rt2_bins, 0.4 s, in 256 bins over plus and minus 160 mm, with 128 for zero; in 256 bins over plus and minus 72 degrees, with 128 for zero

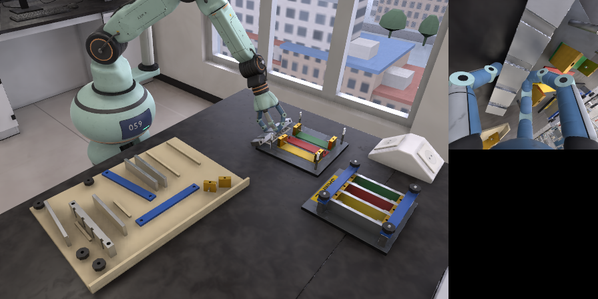R 545 304 36, 49 -1 -87, 87 -6 49, 29, tips 0 -45 146, 15 7 142, 4 5 144. Base. Camera 1130 -659 733, -54 61 -58, 75 66 0

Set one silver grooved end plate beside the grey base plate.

0 126 128 128 128 128 128 148 128 109 129 147 139 132 101 143 132 128 128 128
